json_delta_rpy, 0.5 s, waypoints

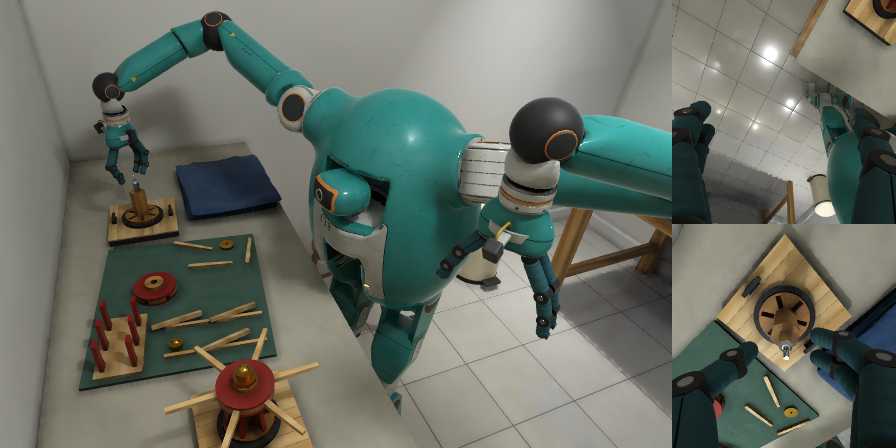R 287 -631 166, -1 0 -100, -94 -33 1, 48, tips 0 -33 146, 12 32 146, -12 32 147. L 271 368 367, 0 0 -100, 0 -100 0, 126, tips 0 75 145, 12 -74 147, -12 -74 147. Base. Camera 769 502 792, -63 -53 -57, -66 75 4

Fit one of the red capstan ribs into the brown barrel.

{"right": {"position": {"x": 0.0, "y": 0.0, "z": 17.0}, "rotation": {"roll": 0.1, "pitch": 0.1, "yaw": 0.0}, "thumb": {"thumb_x": 0.0, "thumb_y": 0.3, "thumb_z": 0.0}, "index": {"index_x": 0.0, "index_y": 0.1, "index_z": -0.1}, "middle": {"middle_x": 0.0, "middle_y": 0.2, "middle_z": 0.5}}, "left": {"position": {"x": 0.2, "y": -0.1, "z": -0.2}}, "base": {"forward": 0.0, "left": 0.1, "turn_left": 0.0}}
